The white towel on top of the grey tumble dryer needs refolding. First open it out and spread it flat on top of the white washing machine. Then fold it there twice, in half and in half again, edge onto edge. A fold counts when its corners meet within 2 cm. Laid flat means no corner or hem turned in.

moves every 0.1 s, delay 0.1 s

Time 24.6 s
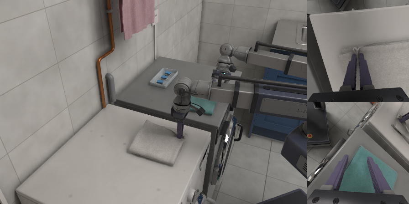C534 R578682516478585453405470490049e613628532 L531691462500600500458500409006e555628454

R493499493499503499500 L499496500515500497500
R488499489499504498500 L497492499521500496500
R483499486499505497500 L496487499523500496500
R478499483498506496500 L493483497525500497500
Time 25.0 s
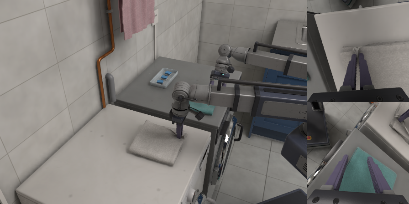C534 R574682512478585453404472494049e608628528 L530689461505597523459523412006e552628441

R474499479498508496500 L490479496524503499490
R471499476498509496500 L485477494522507502500
R468499473498510495500 L481477493520511506500
R468499474498510495500 L480478492518514509500
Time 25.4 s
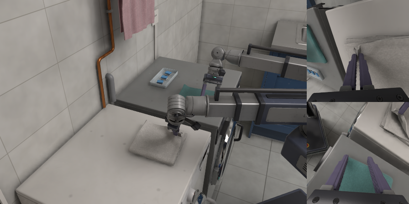C534 R563682503478586453403478506049e597628520 L525681459507585552453549427006e545628425

R468499474498509495500 L479479492517515512500
R469499475498509495500 L479480491515514514500
R470499475498509495500 L479481491513513516500
R472499477498509496500 L479482492512513517500
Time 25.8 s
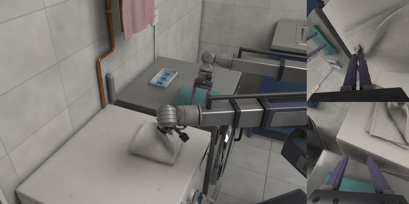C534 R549682492479586454403487519049e585628511 L516674455505572569431553450005e537628414

R473498478498508496500 L479482492511513518500
R474499479498508496500 L479483492510513519500
R477499481498507496500 L481486493508512519500
R483498486498505498500 L485490494505509515500
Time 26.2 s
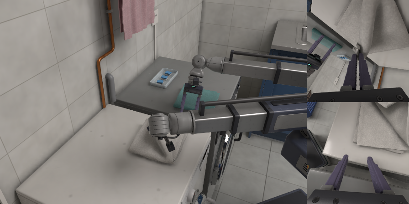C534 R538682483479586454405493531049e574628503 L507667452501562578412538471005e531628406

R489498491499504499500 L491493496503506511500
L496495499
L500497500501501502500
hold
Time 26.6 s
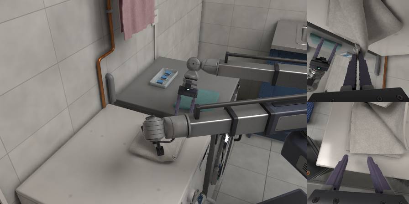C534 R534682479479586454406496535049e572628501 L503666450499559581406528479005e529628404

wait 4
R500499501
hold
hold
hold
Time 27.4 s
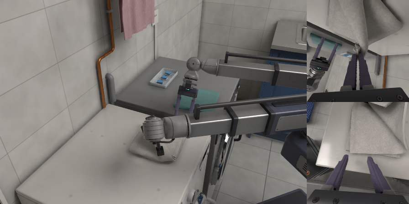C534 R534682479479586454406495535049e572628501 L503665450500559581406528479005e529628404

R499503491503498497500
R497508481508496495500
R495512476512496493500
R495513479515496492500
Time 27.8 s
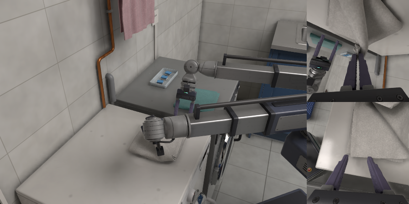C534 R533685473486591462405498531049e567628492 L503665450500559581406528479005e529628404

R497512486516497492500
R499510492516499492500
R500507496517500494500
R499504497517500495500
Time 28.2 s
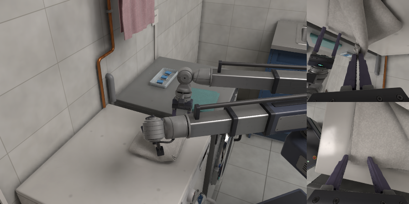C534 R532690469496598481404501528049e560628480 L503666450500559581406528479005e529628404

R500501499514500496500
R501499500511500498500
hold
R501498501502500500500
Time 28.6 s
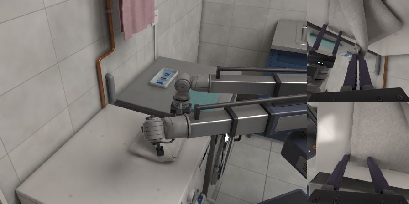C534 R531691468500600499404500528049e557628468 L503666450500559581406528479005e529628404

hold
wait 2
L501499501
R501500500 L501500501
R501501500 L500501501
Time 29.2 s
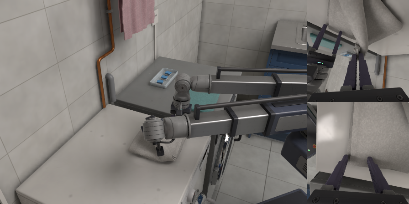C534 R531691468500600500404500529049e557628467 L504666450500559581406528479005e529628404

hold
hold
hold
R500498501500500500460
R500498501500500500460
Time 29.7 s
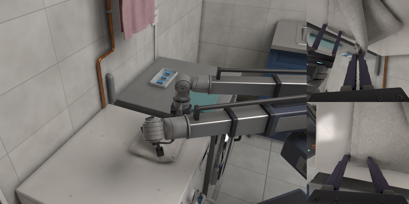C534 R531692468500600500404500529049e557629467 L503666450500559581406528479005e529629404

R501499501500500500460
hold
R501498500
R500498500500500500490
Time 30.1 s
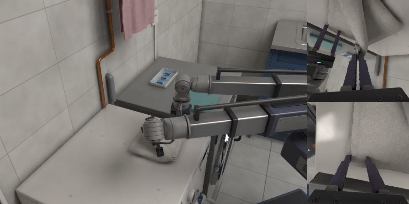C534 R531692468500600500404500529030e557629467 L503666450500559581406528479005e529629404

R500498500500500500490
R501498501500500500490
R501498501500500500494
R501498501500500500495
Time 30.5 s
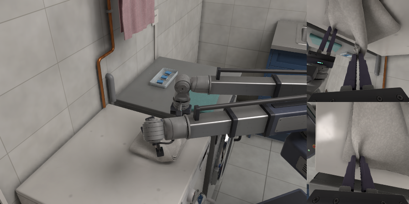C534 R531692468500600500404500529007e557629467 L503666450500559581406528479005e529629404

hold
hold
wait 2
R501498500500500500490
hold
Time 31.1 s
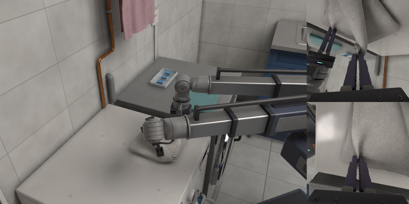C534 R531692468500600500404500529004e557629467 L503666450500559581406528479005e529629404

R500498501500499502500
R498497502500496507500
R496496502501493512500
R495494502503491517500
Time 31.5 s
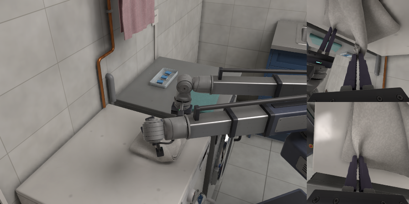C534 R531692469494600500403494525004e559629467 L503666450500559581406528479005e529629404

R494490503504490520500
R493487503505489521500
R492484503505488521500
R492481503506489521500
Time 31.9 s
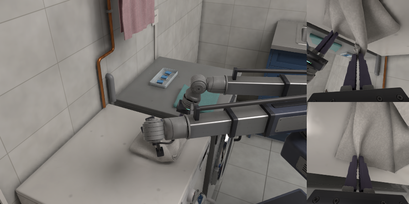C534 R527688469464593503407464508004e575629466 L503666450500559581406528479005e529629404

R494479504506490520500
R495481503506492516500
R496485502504495511500
R498491501502498506500
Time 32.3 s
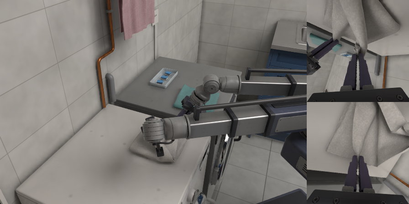C534 R525682470445584504416445495004e584629466 L503666450500559581406528479005e529629404

R500495501501499502500
hold
hold
L500507500495498505500
R501498501500499500500 L499515500490496510500
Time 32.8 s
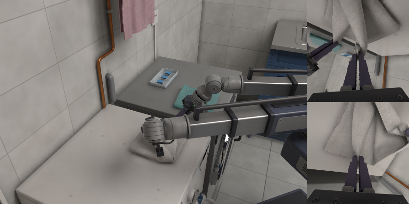C534 R525680470442582504418443493004e586629466 L503666450500559581406528479005e529629404

R500497501501498501500 L499519500486494514500
R500496501502498502500 L497519500484493516500
R499496501502498502500 L496517499483493517500
R499495501502497503500 L495512499483493518500
